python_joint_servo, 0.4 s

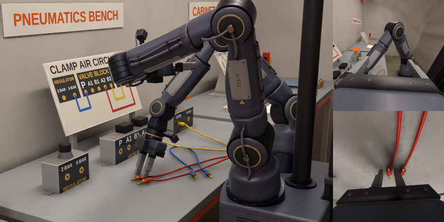R joints -41 55 -22 98 38 25 -75, 479 69 21, 15 37 -92, -93 38 0, 31. L joints 9 2 -4 109 60 100 68, 327 121 400, -15 -99 -7, -99 15 5, 110. Torso joints 526. Base. Camera -309 1337 587, 47 -85 -23, -88 -48 0
right.servo_j([-0.711, 0.958, -0.387, 1.712, 0.671, 0.438, -1.307])
right.gripper.move(0.031)
left.servo_j([0.151, 0.042, -0.065, 1.897, 1.041, 1.745, 1.180])
left.gripper.move(0.110)
torso.move(0.526)
base.move(0.000, 0.000, 0.000)

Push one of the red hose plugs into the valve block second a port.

right.servo_j([-0.703, 0.975, -0.377, 1.703, 0.675, 0.428, -1.310])
